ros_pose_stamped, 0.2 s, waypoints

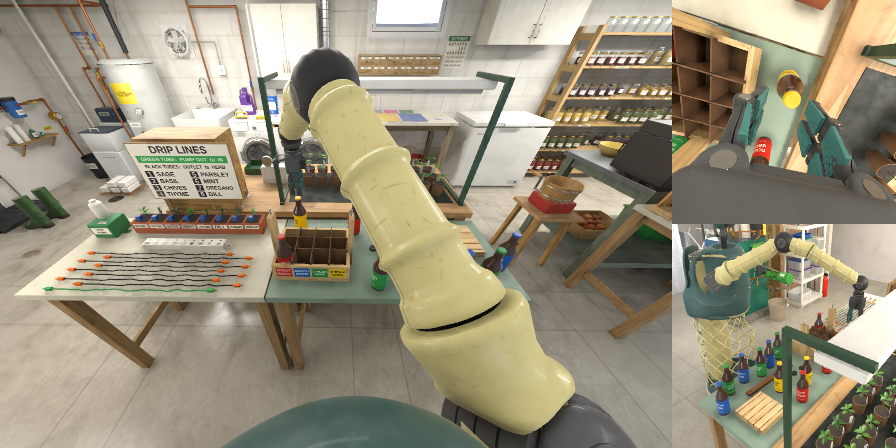R 964 -260 1036, -1 0 -100, 88 -47 -1, 50. Base. Camera 128 -38 1514, 70 -34 -62, -44 -90 0
pose: {position: {x: 0.9643, y: -0.2603, z: 1.0361}, orientation: {x: -0.856, y: -0.517, z: 0.004, w: 0.003}}
gripper: {position: 0.0499}
base: {forward: 0.0000, left: 0.0000, turn_left: 0.000}

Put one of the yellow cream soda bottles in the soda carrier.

pose: {position: {x: 0.9744, y: -0.2637, z: 1.0182}, orientation: {x: -0.856, y: -0.517, z: 0.000, w: -0.001}}
base: {forward: 0.0001, left: 0.0000, turn_left: 0.000}
